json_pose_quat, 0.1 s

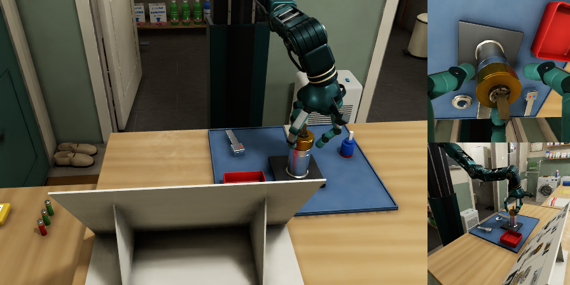R 617 0 1012, -8 -18 -98, -38 -90 20, 65, tips 0 -41 153, 36 21 152, -35 20 152. Base. Camera 1336 -332 1546, -80 13 -58, 16 99 0
{"arm": {"position": [0.617, 0.000, 1.012], "rotation": [0.098, 0.975, -0.199, -0.023], "gripper": 0.065, "thumb": [0.000, -0.041, 0.153], "index": [0.036, 0.021, 0.152], "middle": [-0.035, 0.020, 0.152]}, "base": [0.000, 0.000, 0.000]}

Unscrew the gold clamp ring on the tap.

{"arm": {"position": [0.617, 0.001, 1.013], "rotation": [0.091, 0.897, -0.429, -0.046], "gripper": 0.066, "thumb": [0.000, -0.042, 0.152], "index": [0.037, 0.021, 0.152]}}
